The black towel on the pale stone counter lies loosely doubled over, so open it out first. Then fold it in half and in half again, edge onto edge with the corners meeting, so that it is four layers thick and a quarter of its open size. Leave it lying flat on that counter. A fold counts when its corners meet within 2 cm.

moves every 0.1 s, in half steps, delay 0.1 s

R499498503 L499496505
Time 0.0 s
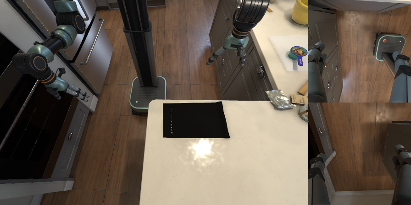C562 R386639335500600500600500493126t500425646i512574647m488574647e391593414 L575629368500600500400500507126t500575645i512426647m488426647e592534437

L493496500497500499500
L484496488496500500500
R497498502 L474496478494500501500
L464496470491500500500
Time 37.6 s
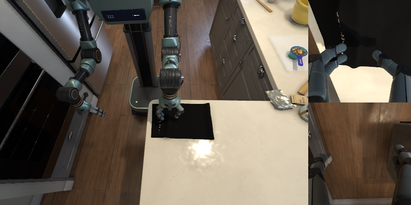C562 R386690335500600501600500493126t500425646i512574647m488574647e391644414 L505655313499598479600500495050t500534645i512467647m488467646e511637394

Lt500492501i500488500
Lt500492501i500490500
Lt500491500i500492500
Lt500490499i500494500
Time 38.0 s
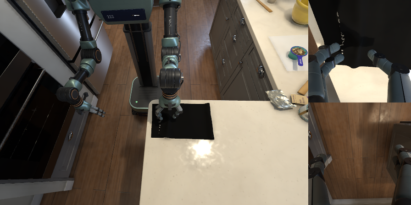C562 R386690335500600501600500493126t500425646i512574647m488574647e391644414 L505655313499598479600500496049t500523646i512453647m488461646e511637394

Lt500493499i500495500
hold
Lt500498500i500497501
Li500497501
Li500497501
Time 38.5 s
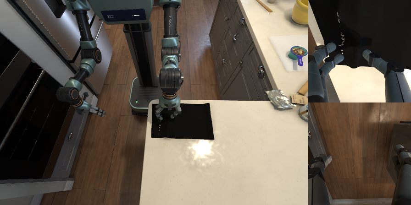C562 R386690335500600501600500493126t500425646i512574647m488574647e391644414 L505655313499598479600500496044t500515645i512447647m488461646e511637394

Li500496500
Li500496500
L501500502503500501500i500496500
L501504502504500500500i500497500
L504508502509500500500i500497500
L504512502511502499500i500497500
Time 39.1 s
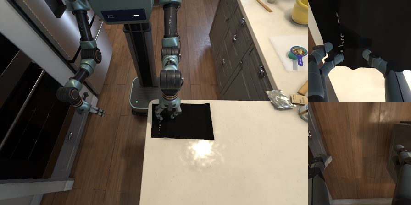C562 R386690335500600501600500493126t500425646i512574647m488574647e391644414 L505656313499598482600500496047t500514646i512441648m488461646e511636394

L504514500511502499500i500497500
L504514500512500500500i500497500
L504514500511500499500i500497500
L503514501509502500500i500497500
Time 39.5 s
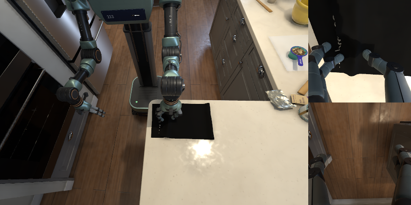C562 R386690335500600501600500493126t500425646i512574647m488574647e391644414 L507660313499600491600500495048t500514646i512437648m488461646e511634391

L502510499507502500500i500497500
L502506499506500499500i500497500
Li500496500
Li500496500
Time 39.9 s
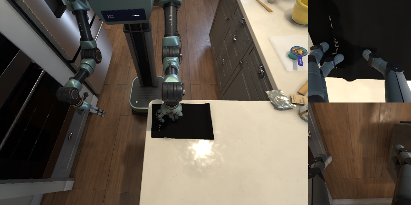C562 R386690335500600501600500493126t500425646i512574647m488574647e391644414 L507662312500600496600500494050t500514646i512433648m488461646e511632389

L501498502i500496499
Li500496499
hold
L499500503
L499502503
L499502503
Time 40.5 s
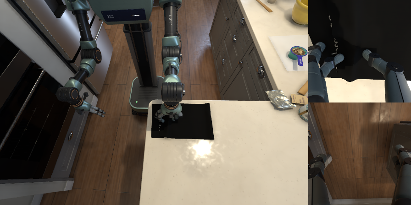C562 R386690335500600501600500493126t500425646i512574647m488574647e391644414 L507663312500600496600500494054t500514646i512427647m488461646e511632389

L501502502
L501504502
L499504503
L499502503
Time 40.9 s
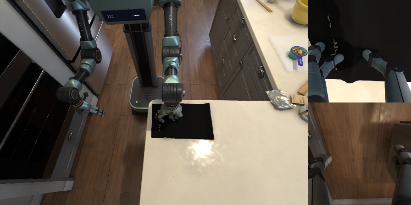C562 R386690335500600501600500493126t500425646i512574647m488574647e391644414 L507664312500600496600500494054t500514646i512427647m488461646e511632389

L499502503
L501504502
hold
hold
L499502503
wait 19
L499504503497500499500
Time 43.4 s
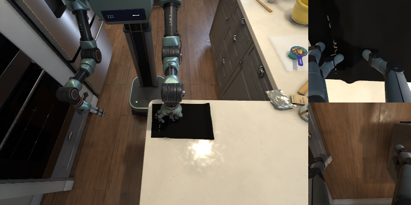C562 R386690335500600501600500493126t500425646i512574647m488574647e391644414 L507664312500600496600500494053t500514645i512426647m488461646e511632389

L499504503496500498500
L499502503496500498500
L499502503496500498500
L499504503
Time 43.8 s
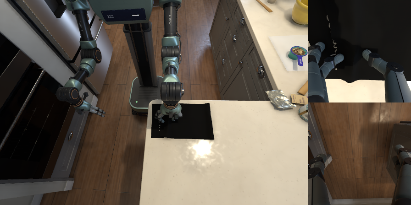C562 R386690335500600501600500493126t500425646i512574647m488574647e391644414 L507664312501600493600498494054t500514646i512426647m488461646e511633390

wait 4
L501502502
hold
hold
hold
Lm500508500
Lm500507501
hold
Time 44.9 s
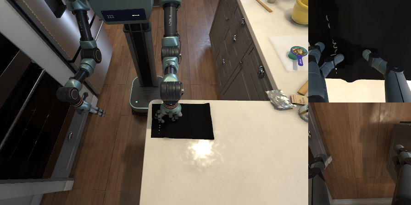C562 R386690335500600500600500493126t500425646i512574647m488574647e391644414 L507664312501600493600498494053t500514646i512426647m488461646e511633391

Lm500507501
Lm500507501
L502504503m500508500
Lm500508500
Lm500508500
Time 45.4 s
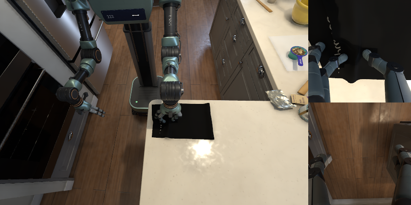C562 R386690335500600500600500493126t500425646i512574647m488574647e391644414 L507664312501600492600498494049t500514646i512426647m488469647e511633391

Lm500508500
Lm500508500
Lm500509499
hold
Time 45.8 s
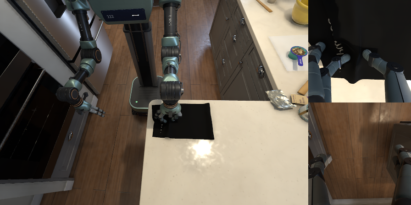C562 R386690335500600500600500493126t500425646i512574647m488574647e391644414 L507664312501600492600498494047t500514646i512427647m488474647e511633391

hold
hold
hold
L502500503498500497500
L500498504494500494500
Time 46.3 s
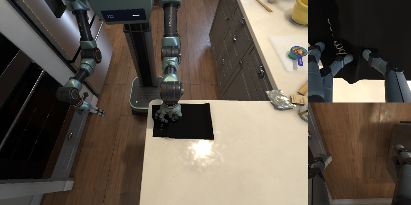C562 R386690335500600501600500493126t500425646i512574647m488574647e391644414 L507664312501600493600498494044t500514646i512426647m488480647e511633391

L499498505492500493500
L499500505490500494500
L499500505493500495500
L501498502503500501500
